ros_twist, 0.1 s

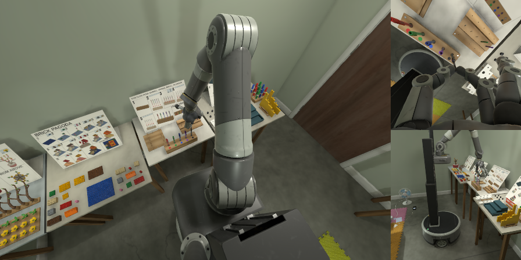R 543 -33 998, 12 -3 -99, 66 -74 10, 1, tips 0 -13 176, 30 99 175, 0 10 178, -30 95 176. Base. Head -20 58. Camera 5 133 1814, 50 -18 -85, -34 -94 0

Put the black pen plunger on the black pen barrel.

twist: {linear: {x: 0.002, y: 0.005, z: -0.013}, angular: {x: 0.00, y: 0.00, z: 0.00}}
gripper: {position: 0.001}
thumb: {thumb_x: 0.000, thumb_y: 0.000, thumb_z: 0.000}
index: {index_x: 0.000, index_y: 0.000, index_z: 0.000}
middle: {middle_x: 0.000, middle_y: 0.000, middle_z: 0.000}
ring: {ring_x: 0.000, ring_y: 0.000, ring_z: 0.000}
cmd_vel: {linear: {x: 0.000, y: 0.000}, angular: {z: 0.00}}
head: {pan: 0.00, tilt: 0.00}
